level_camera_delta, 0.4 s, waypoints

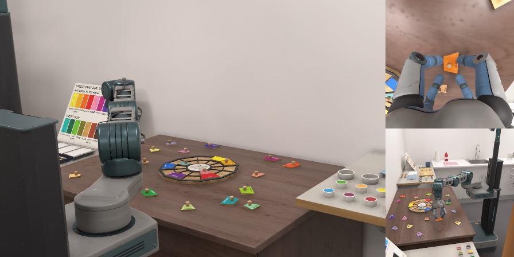R -302 614 2018, 0 100 1, -18 -1 98, 49, tips 0 -34 157, 35 0 157, 0 34 158, -34 0 158. Base. Camera 1508, -1 25 97, 100 5 0

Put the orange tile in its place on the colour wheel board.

R501521500500500500464t500520500i481500500m500480500r520500500 B500500500
